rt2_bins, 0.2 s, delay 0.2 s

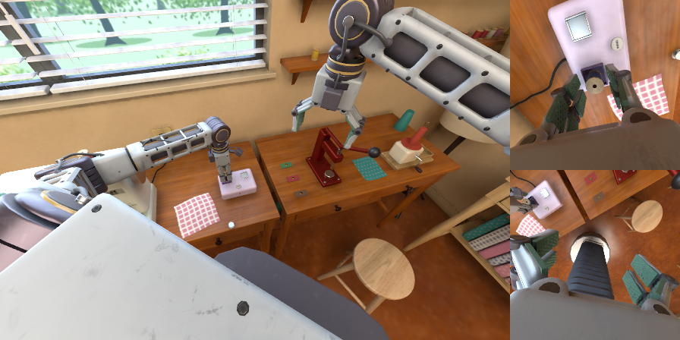R 502 79 454, 0 0 -100, 0 -100 0, 112. L 507 416 101, 0 0 -100, -71 -71 0, 46. Camera 95 40 764, 56 31 -76, 48 -88 0

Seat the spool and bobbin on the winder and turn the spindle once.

0 128 128 128 128 128 128 0 128 128 135 128 128 128 151
